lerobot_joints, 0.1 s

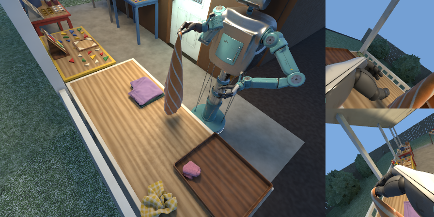R joints 72 -23 -27 70 -49 -96 122, 629 -36 1502, 95 11 -29, 11 -99 0, 0, tips 16 48 124, 22 53 126, 5 44 122. L joints 13 65 -62 126 127 52 10, 422 223 1140, 69 -70 -20, -71 -70 0, 36, tips 15 -21 124, 21 -72 125, 4 -73 125. Torso joints 517. Base. Camera 1286 649 1970, -40 -49 -77, -80 60 4
{"right_j1.pos": 72.1, "right_j2.pos": -23.5, "right_j3.pos": -27.1, "right_j4.pos": 70.0, "right_j5.pos": -48.5, "right_j6.pos": -96.0, "right_j7.pos": 121.8, "right_grip.pos": 0, "right_thumb_x.pos": 15.8, "right_thumb_y.pos": 47.8, "right_thumb_z.pos": 123.7, "right_index_x.pos": 21.7, "right_index_y.pos": 52.8, "right_index_z.pos": 126.2, "right_middle_x.pos": 5.1, "right_middle_y.pos": 43.9, "right_middle_z.pos": 121.8, "left_j1.pos": 13.2, "left_j2.pos": 65.4, "left_j3.pos": -62.0, "left_j4.pos": 125.5, "left_j5.pos": 126.6, "left_j6.pos": 52.1, "left_j7.pos": 9.8, "left_grip.pos": 38, "left_thumb_x.pos": 15.1, "left_thumb_y.pos": -21.0, "left_thumb_z.pos": 124.1, "left_index_x.pos": 20.9, "left_index_y.pos": -72.3, "left_index_z.pos": 125.0, "left_middle_x.pos": 4.3, "left_middle_y.pos": -72.6, "left_middle_z.pos": 125.2, "t1.pos": 517.5, "forward.pos": 0.0, "left.pos": 0.0, "turn_left.pos": 0.0}

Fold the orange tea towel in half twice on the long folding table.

{"right_j1.pos": 71.5, "right_j2.pos": -23.4, "right_j3.pos": -27.3, "right_j4.pos": 69.7, "right_j5.pos": -48.6, "right_j6.pos": -95.5, "right_j7.pos": 122.4, "right_grip.pos": 0, "right_thumb_x.pos": 18.5, "right_thumb_y.pos": 73.3, "right_thumb_z.pos": 110.5, "right_index_x.pos": 18.8, "right_index_y.pos": 30.9, "right_index_z.pos": 115.6, "right_middle_x.pos": 4.4, "right_middle_y.pos": 43.0, "right_middle_z.pos": 120.4, "left_j1.pos": 11.7, "left_j2.pos": 64.6, "left_j3.pos": -60.6, "left_j4.pos": 124.7, "left_j5.pos": 126.1, "left_j6.pos": 51.3, "left_j7.pos": 9.8, "left_grip.pos": 39, "left_thumb_x.pos": 14.6, "left_thumb_y.pos": -20.3, "left_thumb_z.pos": 124.7, "left_index_x.pos": 21.0, "left_index_y.pos": -72.6, "left_index_z.pos": 124.9, "left_middle_x.pos": 4.4, "left_middle_y.pos": -73.3, "left_middle_z.pos": 125.3, "t1.pos": 525.8, "forward.pos": 0.1, "left.pos": 0.0, "turn_left.pos": 0.0}
